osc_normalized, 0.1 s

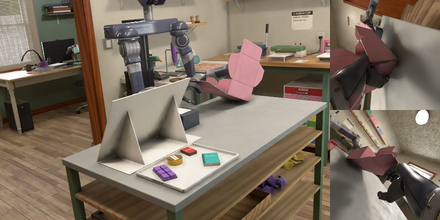R 496 -145 959, 41 64 -64, 16 65 75, 46, tips 15 16 124, 21 77 125, 4 77 125, -13 77 122, -27 80 109. L 488 231 870, 57 -22 -79, 4 97 -24, 6, tips 15 -38 123, 20 -59 125, 4 -58 124, -12 -55 122, -27 -57 109. Base. Camera 1661 -1440 1385, -71 65 -27, 69 71 -9

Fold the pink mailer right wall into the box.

[0.005, 0.033, 0.006, 0.000, 0.000, 0.000, 0.03, 0.000, 0.000, 0.000, 0.000, 0.000, 0.000, 0.000, 0.000, 0.000, 0.000, 0.000, 0.000, 0.000, 0.000, 0.000, -0.002, -0.003, -0.001, 0.068, 0.006, 0.000, 1.00, 0.000, 0.000, 0.000, 0.000, 0.000, 0.000, 0.000, 0.000, 0.000, 0.000, 0.000, 0.000, 0.000, 0.000, 0.000, 0.000, 0.000, 0.000]
